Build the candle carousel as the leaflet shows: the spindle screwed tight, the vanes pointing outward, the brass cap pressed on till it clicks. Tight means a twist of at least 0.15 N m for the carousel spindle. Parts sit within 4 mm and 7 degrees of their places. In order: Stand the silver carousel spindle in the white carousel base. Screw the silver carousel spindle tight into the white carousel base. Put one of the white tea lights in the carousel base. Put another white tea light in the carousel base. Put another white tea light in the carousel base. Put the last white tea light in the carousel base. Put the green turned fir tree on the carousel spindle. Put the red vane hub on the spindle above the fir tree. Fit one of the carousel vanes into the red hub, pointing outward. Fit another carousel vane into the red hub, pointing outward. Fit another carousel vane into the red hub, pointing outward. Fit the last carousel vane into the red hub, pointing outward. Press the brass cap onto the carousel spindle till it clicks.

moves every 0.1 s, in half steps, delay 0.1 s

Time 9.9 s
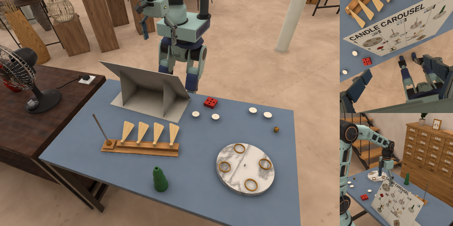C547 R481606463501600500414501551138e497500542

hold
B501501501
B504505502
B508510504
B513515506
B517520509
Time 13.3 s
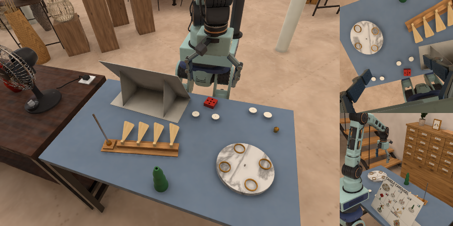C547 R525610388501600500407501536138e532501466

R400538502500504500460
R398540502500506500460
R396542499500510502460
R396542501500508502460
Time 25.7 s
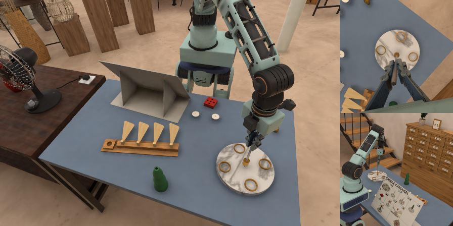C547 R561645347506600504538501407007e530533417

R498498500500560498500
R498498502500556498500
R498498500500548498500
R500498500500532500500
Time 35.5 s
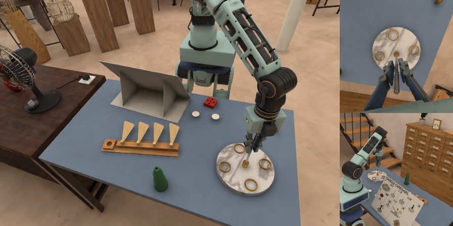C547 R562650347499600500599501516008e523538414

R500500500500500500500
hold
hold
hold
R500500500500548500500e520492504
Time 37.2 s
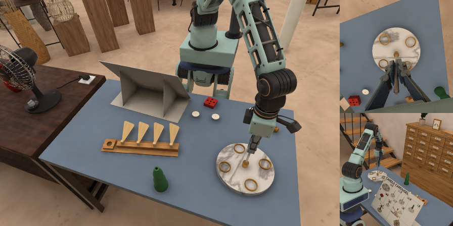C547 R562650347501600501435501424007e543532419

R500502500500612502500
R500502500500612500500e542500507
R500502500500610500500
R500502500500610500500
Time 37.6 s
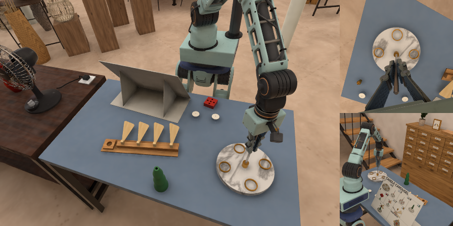C547 R561650347501600500400501496007e551532420

R500502500500612500500
R500502500500612500500
R500502500502612500500
R500502500502612500500
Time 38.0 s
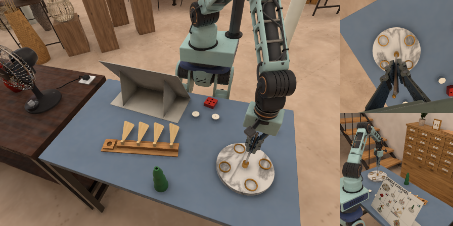C547 R561650347501600500431501572007e558533421

R500502500500612502500
R500502500500612502500
R500502500500612502500
R500502500500610500500
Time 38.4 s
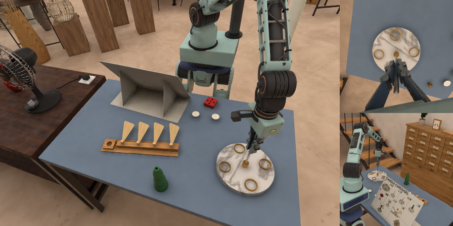C547 R561650347500600499507501600007e565535423

R500502500500612500500
R500502500500612500500
R500500500500610502500
R500500500502612502500e540524505
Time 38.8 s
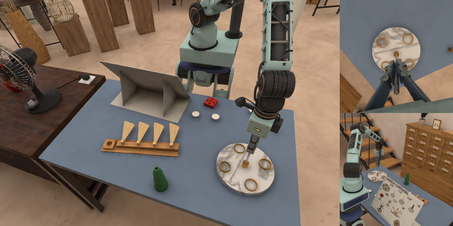C547 R561650347500600499572500569007e571538424

R500500500500604500500
R500500500500564500500
R500500500500522502515
hold
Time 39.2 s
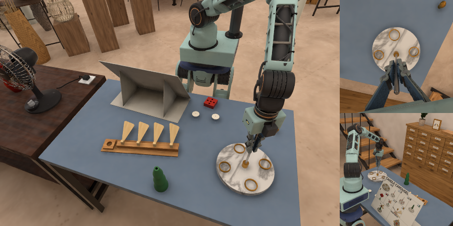C547 R562650347499600500599501516008e576541425

R500500500500500500500
hold
hold
hold
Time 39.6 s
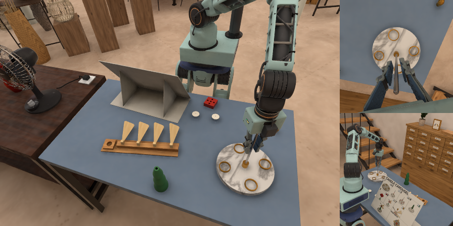C547 R562650347499600500599501516022e576541424

R500500500500454500500
R500500500500408500500
R500500500500390500500
R500500500500388500500
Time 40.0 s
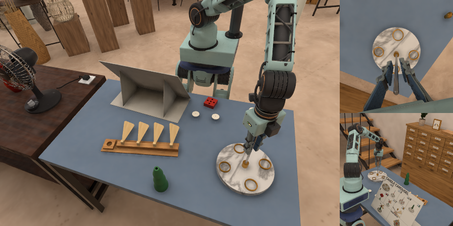C547 R561650347499600500582501557022e572538424

R500500500500388500500
R498500500500386500500
R500500500500388500500
R500500500500390500500
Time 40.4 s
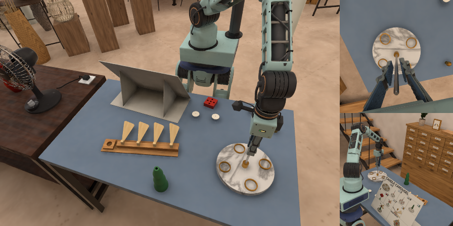C547 R561650347500600499513501599022e564535423

R500500502500390500500
R500500500500388500500
R500500500500390500500e472494494
R500500500502390500500
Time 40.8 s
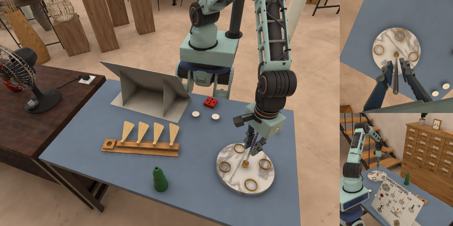C547 R561650347500600499427501568022e558533422

R500498500502390500500
R500498500500390498500
R500500500500388498500
R500500500500392500500
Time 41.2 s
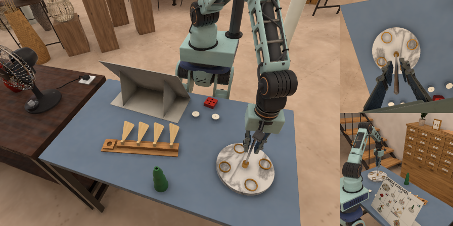C547 R561650347501600500400501491022e550532420

R500500500500390500500
R500500500500388500500
R500500500500388500500
R500500500500390500500
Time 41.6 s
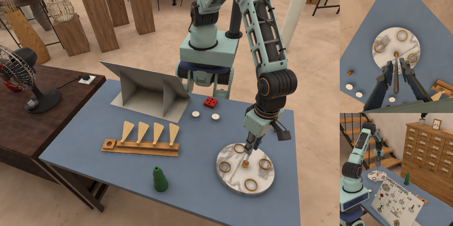C547 R561650347500600500440500420022e543532419

R500502500500392500500
R500502500500390500500
R500500500500390500500e474506494
R500500500500390500500
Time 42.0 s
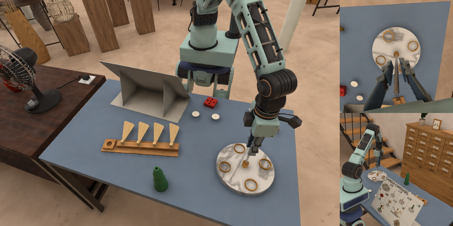C547 R562650347500600500508500400022e536533417

R500500500500390500500
R500500500500388500500
R500500500500390500500
R500502500500390500500
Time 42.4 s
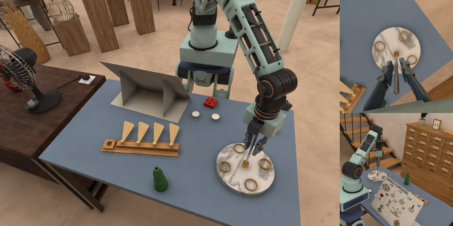C547 R562650347499600500580501440022e529535416

R500502500500390500500
R500500500500398500500
R502500500500436500500
hold
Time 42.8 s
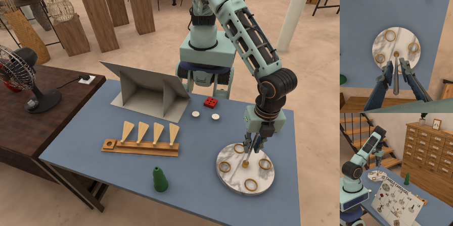C547 R562650347499600500599501512022e524538414

R500500500
R500498500500500500478
hold
hold
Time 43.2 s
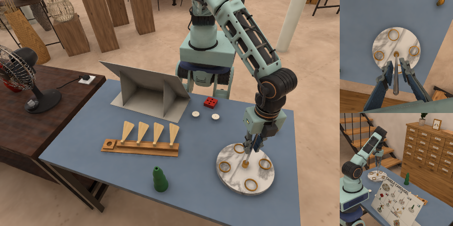C547 R562650347499600500599501516014e523538414

hold
hold
hold
hold
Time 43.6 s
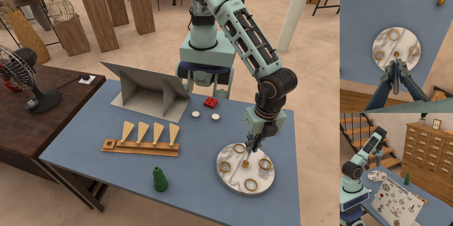C547 R562650347499600500599501516007e524538414

hold
R500500500500546500500
R500500500500594498500
R500500500500612500500
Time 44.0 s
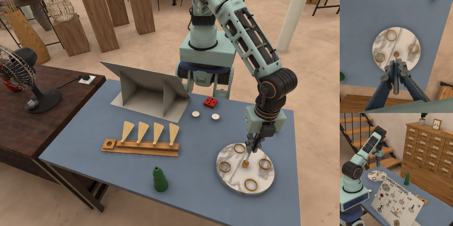C547 R562650347500600500596500471007e526537415

R500500500500610500500
R500500500500610500500
R500500502500610500500
R500500502500612500500
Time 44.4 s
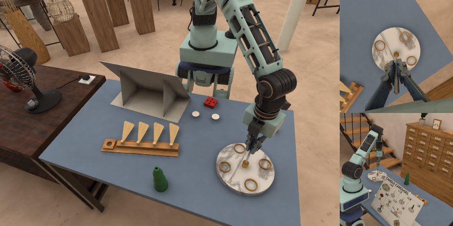C547 R562650347500600500543500410007e532534416

R500500500502610500500
R500500500502610500500
R500500502502612502500
R500500502500610502500
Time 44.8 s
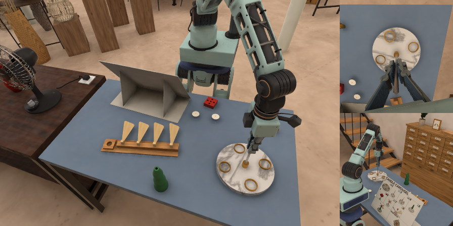C547 R562650347501600501462501407007e539532418

R500502500500612502500e542496507
R500500500500612500500
R500500500500612500500
R500500500500610500500
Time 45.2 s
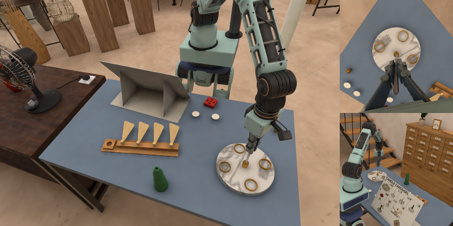C547 R561650347501600500410501456007e547532419

R500502500500612500500
R500502500502612500500
R500502502502612500500
R500502502500610500500
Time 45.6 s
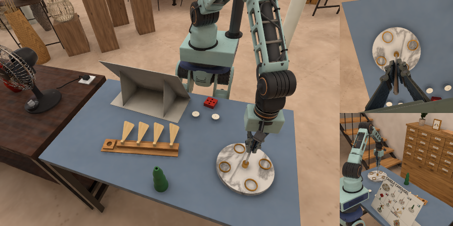C547 R561650347501600500408501538007e554532421

R500502500500610502500
R500502502500610502500
R500502502500610500500e539510509
R500502502500610500500
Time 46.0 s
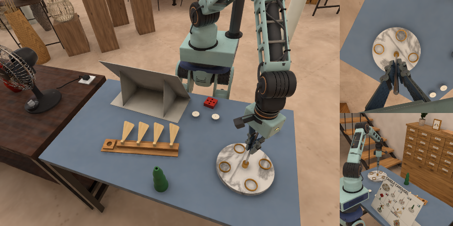C547 R561650347501600499467501594007e562534422

R500502502500610500500
R500502502502612500500
R500500500502612502500
R500502500502610502500
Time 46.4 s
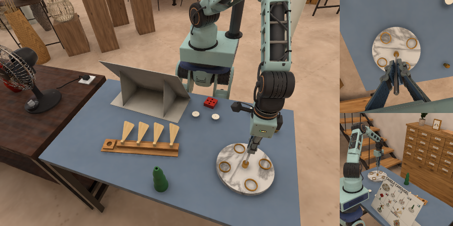C547 R561650347500600500557500582007e569537423

R500502500500610502500
R500502500500610500500
R500500500500604500500
R500500500500564502500
